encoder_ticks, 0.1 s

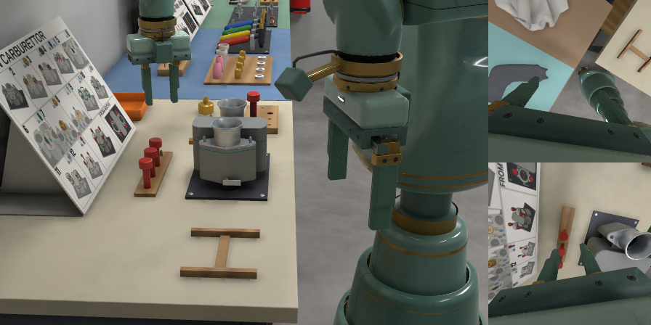R joints 108 33 -117 97 -105 82 -61, 487 -171 151, 1 0 -100, -99 -14 -1, 38. L joints 12 101 -10 122 128 -97 60, 335 430 222, 0 0 -100, 0 -100 0, 110. Torso joints 380. Base. Camera 590 1008 529, -20 -89 -40, -98 22 -1
3272,2427,721,3152,850,2980,1348,38,2182,3203,1932,3441,3501,940,2728,110,380,0,0,2048

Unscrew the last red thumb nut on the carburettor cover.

3286,2444,742,3189,844,3016,1644,38,2186,3206,1931,3442,3504,940,2728,110,379,0,0,2048
